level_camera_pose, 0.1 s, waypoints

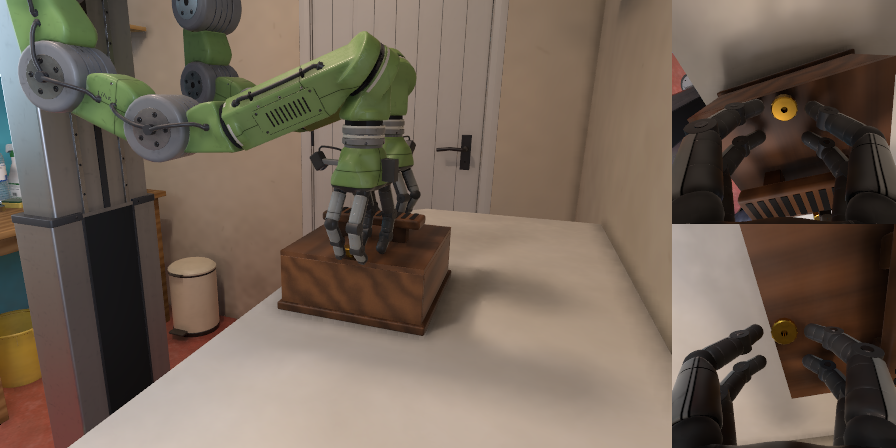R 38 215 663, 0 100 0, 56 0 83, 40, tips 19 -28 147, 18 28 146, -18 28 146, -18 -28 147. L 93 216 859, 0 100 -1, 76 0 -65, 40, tips 18 28 146, 18 -28 146, -18 -28 147, -18 28 147. Base. Camera 333, 0 26 97, 100 0 0
R510554416500600500556500583040t500500500i500500500m500500500r500500500 L523554465500600499576500435040t500500500i500500500m500500500r500500500 B500500500

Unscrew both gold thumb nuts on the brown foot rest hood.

R508554414500600500592500539040t499500500m500499500 L522554467499600499528499404040i500499500r500499500
